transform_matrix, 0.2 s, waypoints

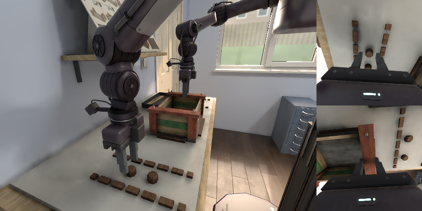R 452 11 124, 0 0 -100, 9 -100 0, 33. L 468 458 51, 0 0 -100, 9 -100 0, 40. Camera 251 702 323, 43 -83 -34, -89 -45 -3
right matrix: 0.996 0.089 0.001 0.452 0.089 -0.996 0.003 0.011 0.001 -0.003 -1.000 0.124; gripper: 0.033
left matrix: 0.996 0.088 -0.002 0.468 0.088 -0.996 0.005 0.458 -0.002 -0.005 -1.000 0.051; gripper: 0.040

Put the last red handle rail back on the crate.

right matrix: 0.996 0.088 0.000 0.452 0.088 -0.996 0.003 0.011 0.001 -0.003 -1.000 0.122; gripper: 0.000
left matrix: 0.996 0.088 -0.002 0.468 0.088 -0.996 0.006 0.458 -0.001 -0.006 -1.000 0.051
